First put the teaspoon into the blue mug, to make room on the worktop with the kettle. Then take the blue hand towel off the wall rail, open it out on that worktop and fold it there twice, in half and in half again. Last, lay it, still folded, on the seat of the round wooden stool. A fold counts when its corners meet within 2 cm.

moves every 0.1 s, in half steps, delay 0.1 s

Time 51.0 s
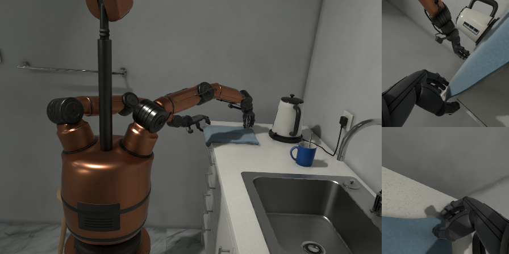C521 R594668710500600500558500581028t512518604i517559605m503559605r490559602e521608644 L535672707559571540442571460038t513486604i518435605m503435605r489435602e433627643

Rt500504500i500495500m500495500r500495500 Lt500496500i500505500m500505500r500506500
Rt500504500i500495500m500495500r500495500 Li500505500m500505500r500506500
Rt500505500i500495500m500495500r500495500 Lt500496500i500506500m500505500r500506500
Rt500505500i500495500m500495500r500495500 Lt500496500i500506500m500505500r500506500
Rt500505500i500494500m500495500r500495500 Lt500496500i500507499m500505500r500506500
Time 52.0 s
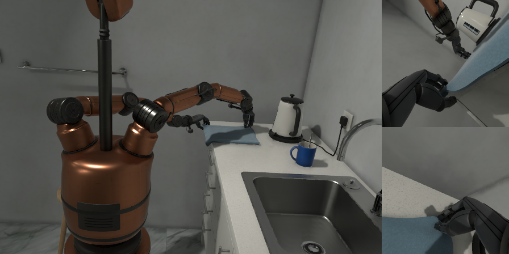C521 R594668710500600500558500581003t513528605i518544606m503544605r490543602e521608644 L535671707559571540442571460016t513474605i518440606m503451605r489454603e433627643

Rt500503499m500494499r500495500 Lt500495500m500505500r500506499
Rt501517494i499492497m500495497 Lt500495500m500505500r500505500
Rt503531486i498485493m501492495 Lt500495500m500505500
Rt505539478i497479489m501490493 Lt500495500m500506500
Lt499495500
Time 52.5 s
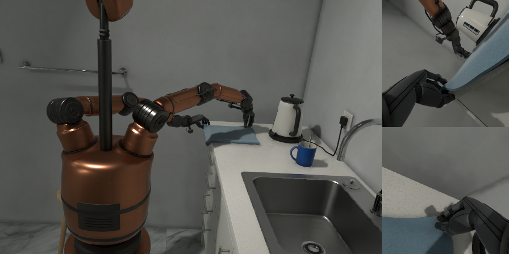C521 R594668710500600500558500581000t513529605i518541605m503541605r490538602e521608644 L535671707559571540442571460007t513468605i518440606m503458606r489461603e432627643

Lt499495500
Rt504534480m500487493 Lt500494499
Lt501491497i499507498m501503498r500497500
Lt502480491i499515496m501507496
Rt506533480 Lt504471483i499522493m501510494
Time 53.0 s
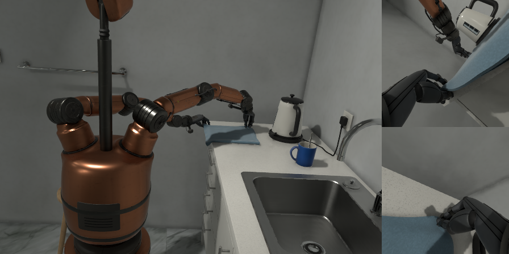C521 R594668710500600500558500581000t511535604i517535603m503543606r490538602e521608644 L535671707559571540442571460000t514459604i518441606m503462605r489460602e433627643

Rm502486493 Lt503474482i499523492m501510494
hold
Lt502480485m501506496
hold
hold
R500480494 L498484493
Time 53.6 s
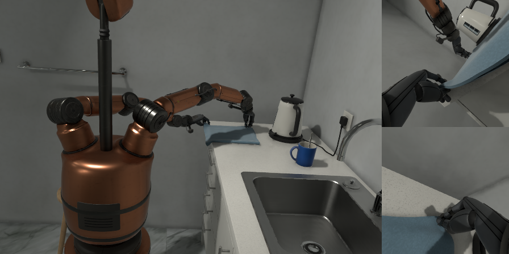C521 R594668710500600500558500581000t511536603i517536603m502544607r490538602e521608644 L535671707559570540442571460000t515450600i518442605m504468602r489458602e433627643

R500460487 L500466487
R501452485 L498452487
R500456487 L498456487
R501472492 L498472493
L499490497
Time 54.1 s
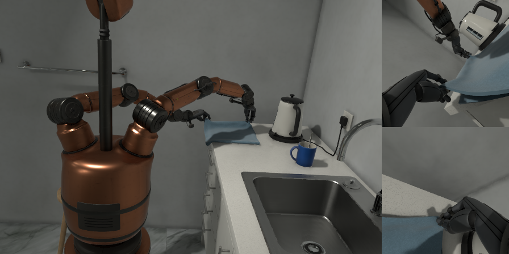C521 R595658707500600500558500581000t511536603i517536603m502544607r490538602e519599643 L535662704559571540442571460000t515451600i518442605m504468602r489458603e431615645

hold
hold
hold
Le509492493
Le518486485
Le519484481
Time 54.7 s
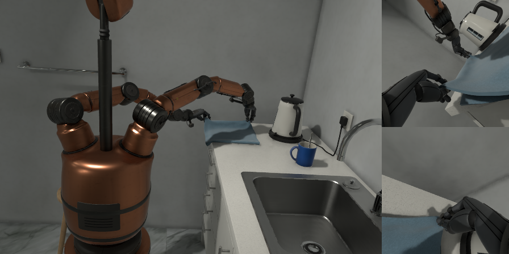C521 R595658707500600500558500581000t511536603i517535603m502544607r490538602e519599643 L535662704559571539441571460000t515451600i518442605m504468602r489458602e433613643

L497498501e519488483
L497498501502498501500e520488479
Rt507532481 Le525490477
R501498498 L499498497500500500500e523490476
R502478477503498499500 L498476480501506503500e512460479
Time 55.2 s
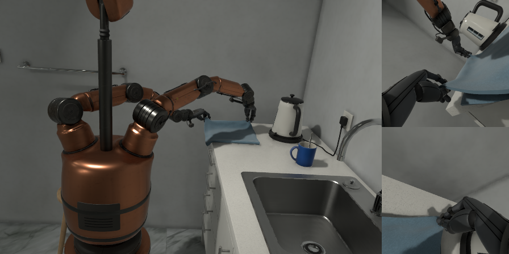C521 R595658707500600500558500581000t511537603i517536603m502544607r490538602e519599643 L535662704558571540441571461000t515451600i518442605m504468602r489458603e437611638

R503450450503498497500m503484492 L499446453502512507500
R500432432506498496500i497484490 L501426437503516510500
R500432428506496496500e493410449 L500426432505518510500
R504436427506496496500 L502430429504520512500
R506440424506496496500 L502434427502520511500
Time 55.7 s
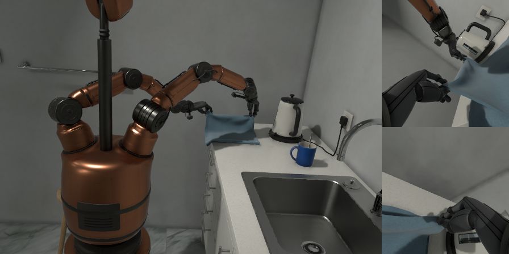C521 R595643691503600505556494583000t511537603i518535603m501544607r490538602e517577633 L536645687558574534431567473000t515451600i518442605m504468602r489458603e436588632

R504444417508496496500 L502440422504522512500
R503452412508496496500 L501450418504524514500
R504462404508494496500 L503460408505528515500
R505470396508494494500 L505470402505530517500
R505480394510494495500 L503480399504532518500
